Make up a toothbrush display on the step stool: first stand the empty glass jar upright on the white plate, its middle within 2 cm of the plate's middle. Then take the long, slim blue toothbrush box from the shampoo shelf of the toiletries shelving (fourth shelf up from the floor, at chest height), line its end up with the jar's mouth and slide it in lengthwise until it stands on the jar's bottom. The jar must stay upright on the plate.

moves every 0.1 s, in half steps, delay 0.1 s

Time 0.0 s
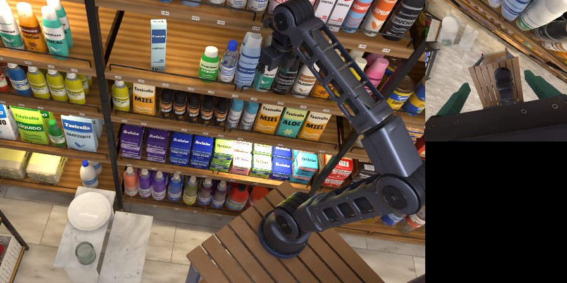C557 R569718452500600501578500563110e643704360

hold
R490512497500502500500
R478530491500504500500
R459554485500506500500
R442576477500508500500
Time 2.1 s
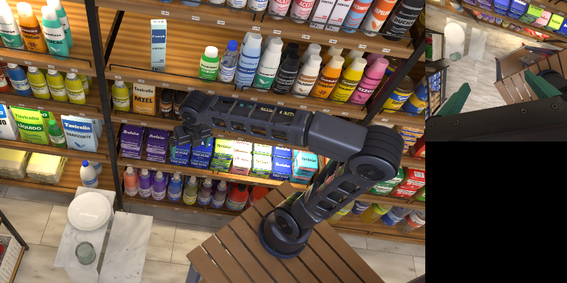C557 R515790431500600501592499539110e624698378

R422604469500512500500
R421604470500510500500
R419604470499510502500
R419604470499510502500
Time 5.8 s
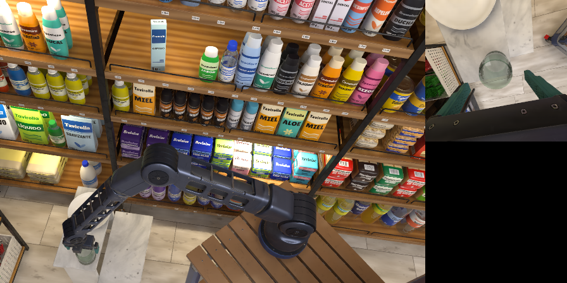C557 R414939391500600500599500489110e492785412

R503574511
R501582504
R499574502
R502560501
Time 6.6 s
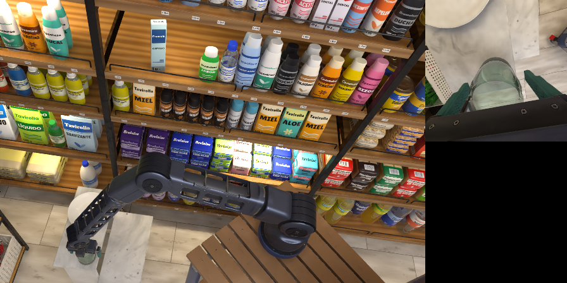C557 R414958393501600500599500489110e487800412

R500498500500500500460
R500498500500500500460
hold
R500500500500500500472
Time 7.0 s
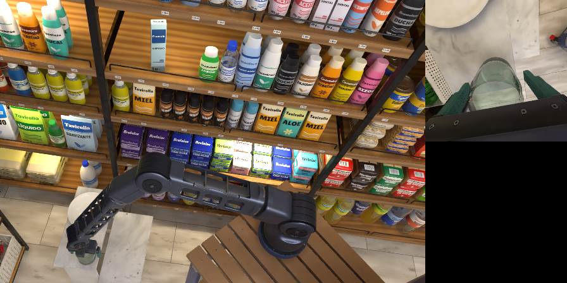C557 R414958393500600500599500489107e487800412

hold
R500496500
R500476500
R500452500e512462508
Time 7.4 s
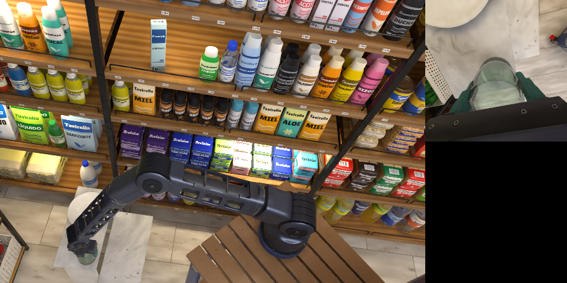C557 R414958393501600500599499489078e487800412

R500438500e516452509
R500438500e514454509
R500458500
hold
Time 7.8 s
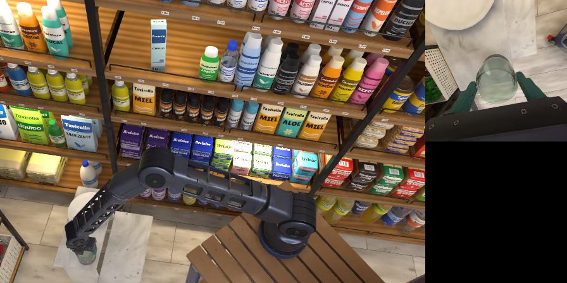C557 R414948393500600500599500489080e490793413

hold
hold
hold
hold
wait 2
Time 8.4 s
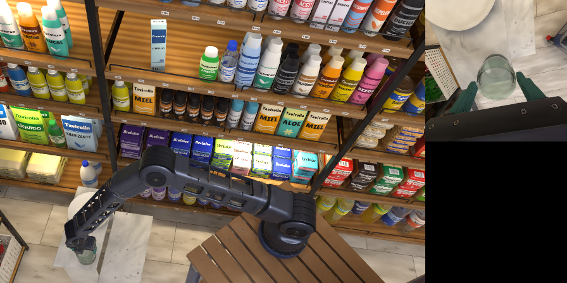C557 R414947393500600500599500489079e490791414

hold
R499500497499500502523
hold
R500500500500500500500
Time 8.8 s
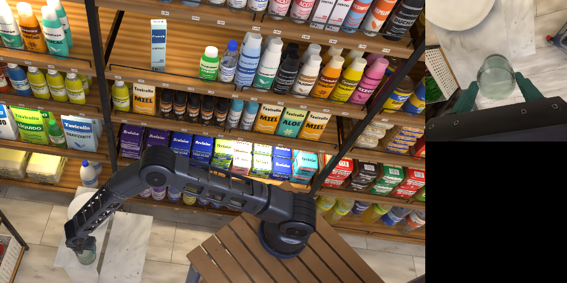C557 R414947393500600500599500489075e490791414

hold
hold
hold
R500506500
R501520498
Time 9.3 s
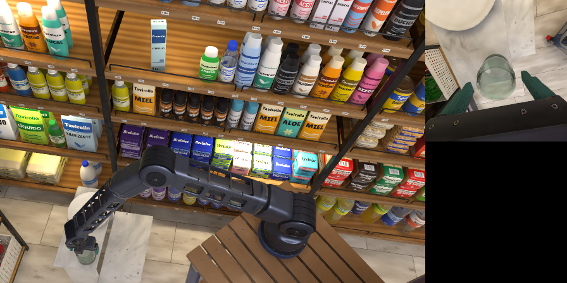C557 R414947393501600500599499489098e490791414

R501534498
R501546498
R500548500
R502544501
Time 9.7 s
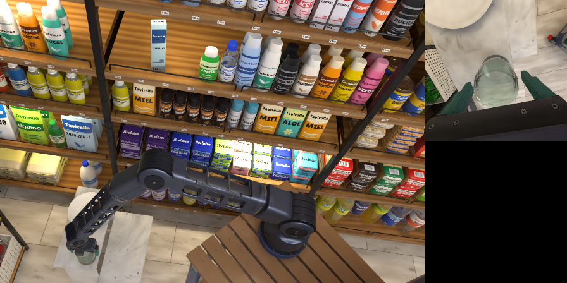C557 R414953392501600500599499489098e489795413

R500530500
R500516500
hold
hold
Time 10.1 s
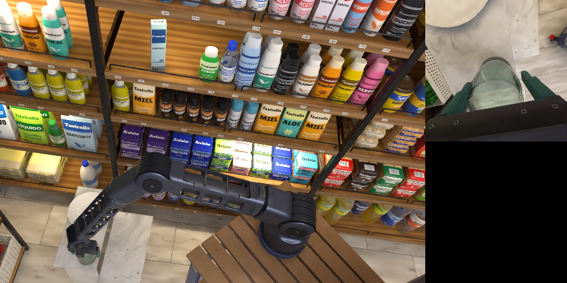C557 R414958392501600500599499489098e487800412

R500500500500500500468
hold
hold
hold
hold
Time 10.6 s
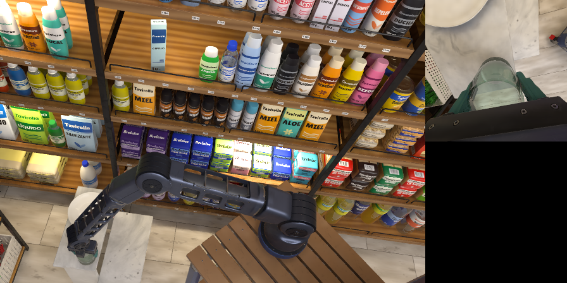C557 R414958393501600500599499489077e487800412

hold
R500494500
R500480500
R500464500
R500452500
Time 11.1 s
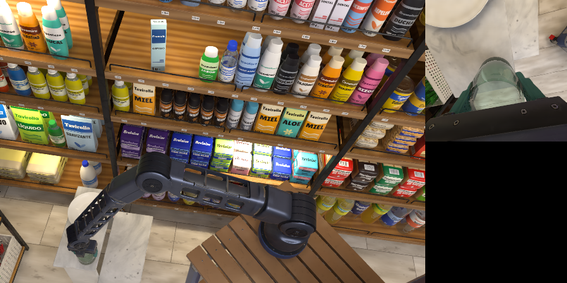C557 R415957393501600500599499489078e488799412

R499450502e512462508
R499454502e511466510
R500466500e508476507
R500480500e505486504
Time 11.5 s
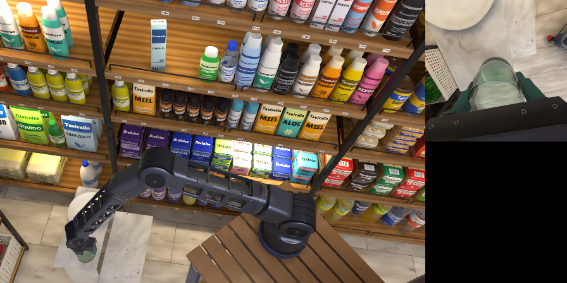C557 R415948393501600500599500489078e490793413

hold
hold
hold
R499498523
R495500547
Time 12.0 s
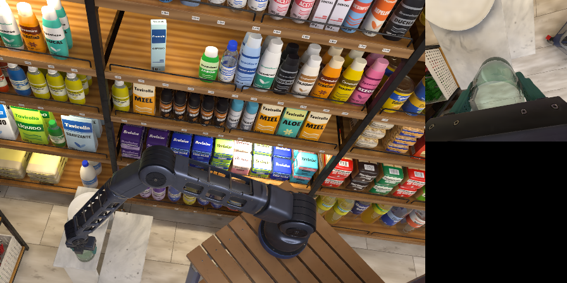C557 R414947393501600500599499489078e490791414

R493500582
R490500602
R490498623e514512580
R487498630e517516585
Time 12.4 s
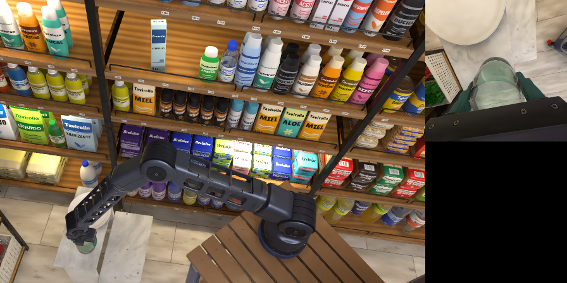C557 R413947404501600500599499489078e491792421

R487496632e519518586
R487498630e519520580
R488500629e520524576
R490506623e518530569
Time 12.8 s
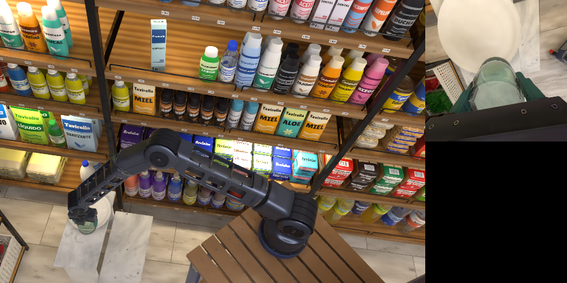C557 R411947427501600500599499489078e494795435

R491522598e510540554
R495542568
R497552535
R497546516
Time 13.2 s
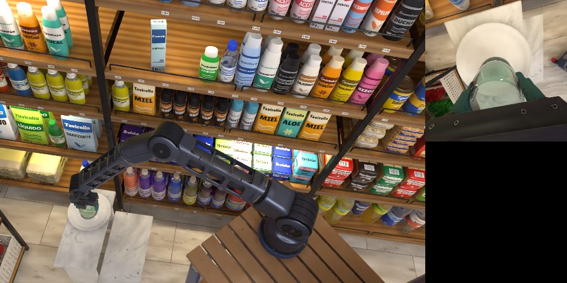C557 R410950445501600500599499489078e496802445

R499530504
hold
hold
hold
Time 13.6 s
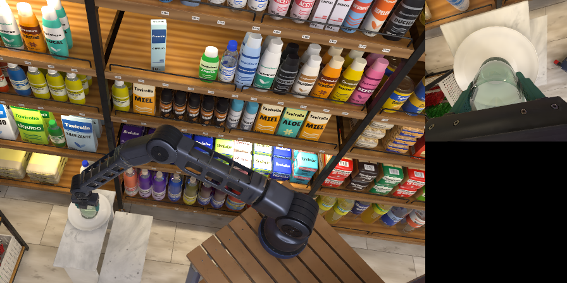C557 R409956447501600500599499489078e495807446

R502502501500500500532
hold
hold
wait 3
R500486500
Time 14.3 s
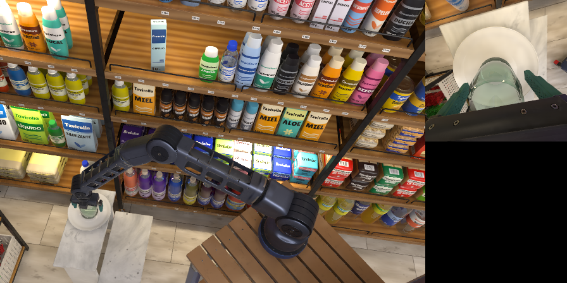C557 R409957447501600500599499489110e495807446

R500462500
R500432500
R500408500
R500390500e526416504
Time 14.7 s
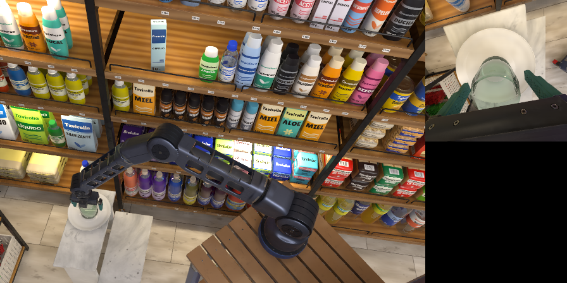C557 R409951447501600500599499489110e496803446

R501378498e532410504
R506370502504500501500e535400496
R517366506508498501500e538388481
R532366510515498499500e540380467
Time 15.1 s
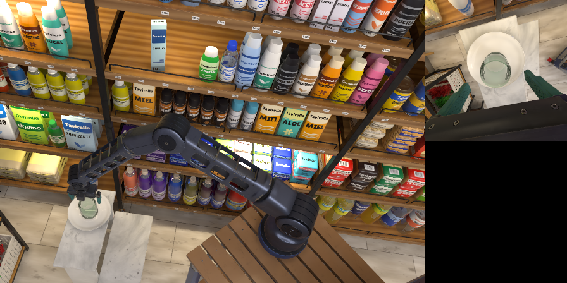C557 R410931447500600501599500489110e501787446

R544368514521496499500e544374453
R551370517525496500500e548374444
R557372518528496498500e552378437
R559372519528496498500
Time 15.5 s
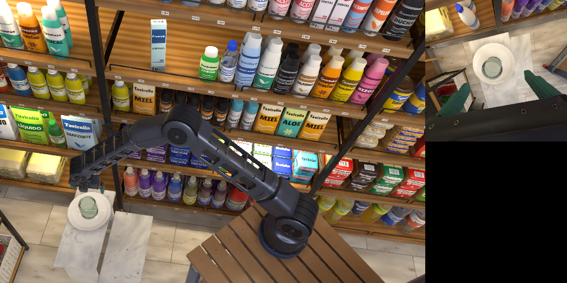C557 R416908449500599512600501491110e509766439

R559372519528496498500
R558370521528496498500
R558370521528496498500
R556370520528498498500e572408441
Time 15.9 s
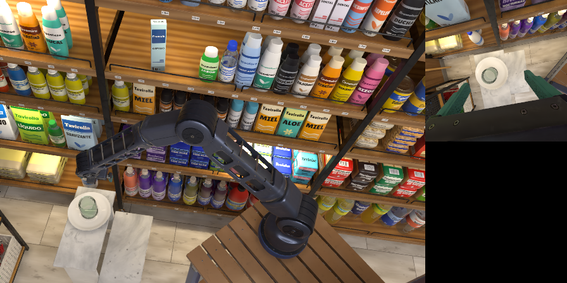C557 R426886452499596528600503494110e519746428

R557372518528498498500
R556370520528496498500
R557370518528496498500
R559368519530496499500
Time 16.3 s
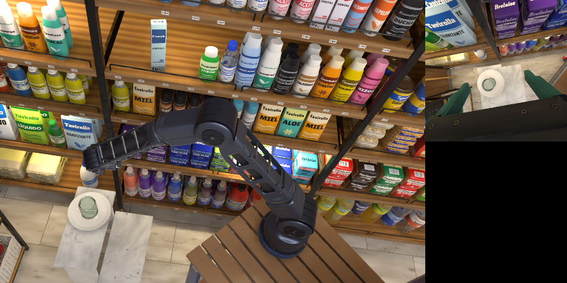C557 R436864455499590543600503496110e532730418

R558370516530496499500
R558368516528496498500
R557370518527496500500
R557368518527496500500
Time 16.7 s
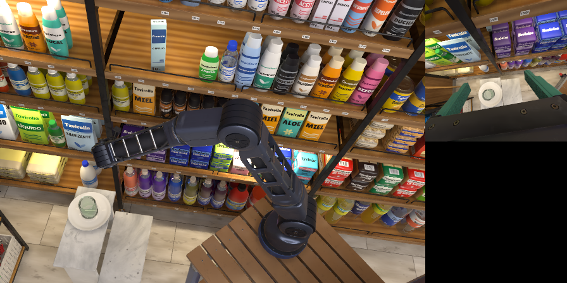C557 R446841459497582558600504499110e547718409

R557368518528496498500
R558368516528498498500
R557368518530498499500
R558370516529496501500
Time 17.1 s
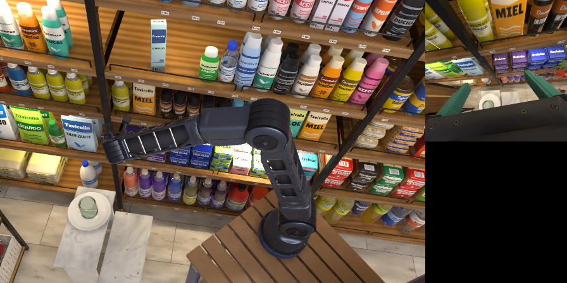C557 R456818462496571570600503503110e563709403

R556370516529496501500
R558368516527496500500
R558368516528498498500
R558366516528498498500
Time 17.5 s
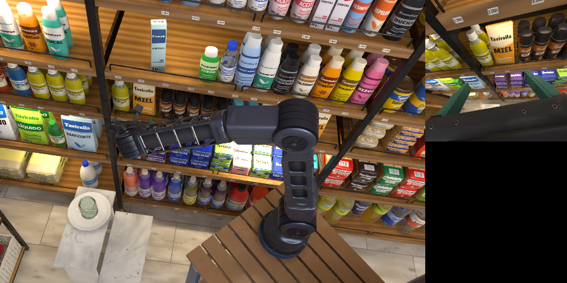C557 R465799464494560580600503505110e579703399

R555368518528498498500
R556368520527496500500
R555368526527496500500
R553372538527496500500
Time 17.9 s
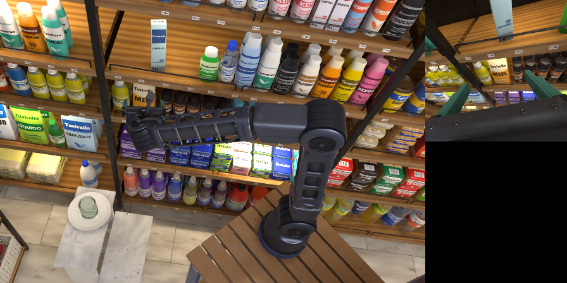C557 R476773467492545589600502508110e595699397

R547378555527498500500
R539396574523498499500
R527418593519498500500
R516446595513498500500
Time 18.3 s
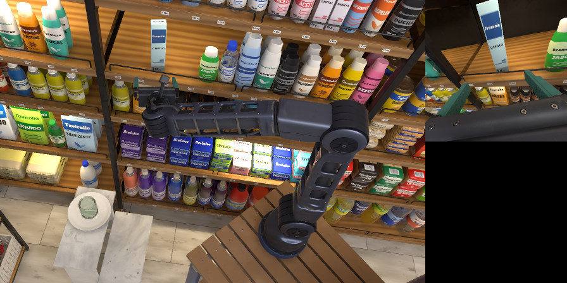C557 R484752476490531595599500510110e608697396

R505472583
R498488558
R497496530
hold
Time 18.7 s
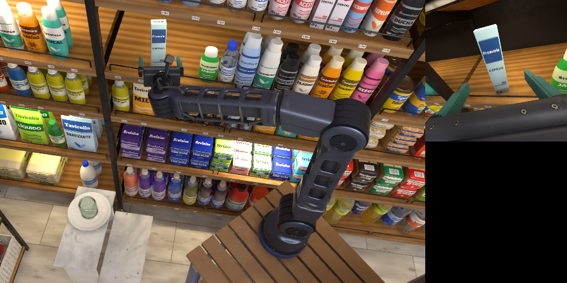C557 R486745490489526596599500511110e607697398

hold
hold
R500502521500496500500
R499504542500492500488
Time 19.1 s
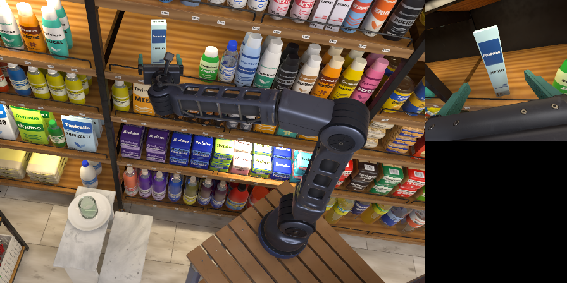C557 R486745492489525596599500511110e607697398

R498504566
R493502575500494500478
R489500579
R490500577500498500489
